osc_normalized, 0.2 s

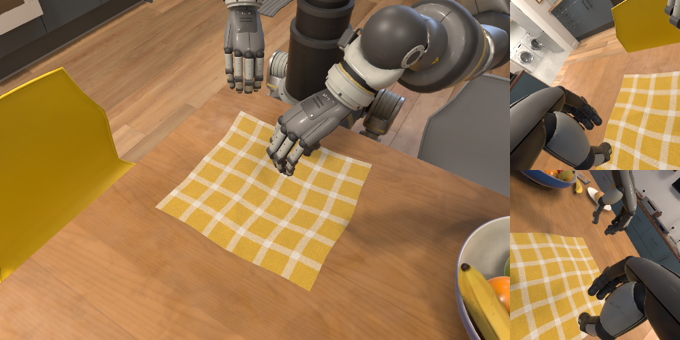R 459 59 914, 0 0 -100, 79 61 0, 25, tips 13 24 103, 18 59 104, 3 64 105, -10 66 102, -23 67 92. L 570 210 913, -1 0 -100, -79 61 1, 25, tips 13 -24 103, 18 -60 104, 3 -64 105, -10 -66 102, -23 -67 92. Camera 944 364 1338, -56 -34 -76, -54 84 2

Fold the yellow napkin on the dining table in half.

[-0.099, 0.144, -0.022, 0.006, 0.007, 0.213, 0.06, 0.000, 0.000, 0.000, 0.000, 0.000, 0.000, 0.000, 0.000, 0.000, 0.000, 0.000, 0.000, 0.000, 0.000, 0.000, 0.170, -0.102, -0.018, -0.004, -0.002, -0.229, 0.06, 0.000, 0.000, 0.000, 0.000, 0.000, 0.000, 0.000, 0.000, 0.000, 0.000, 0.000, 0.000, 0.000, 0.000, 0.000]
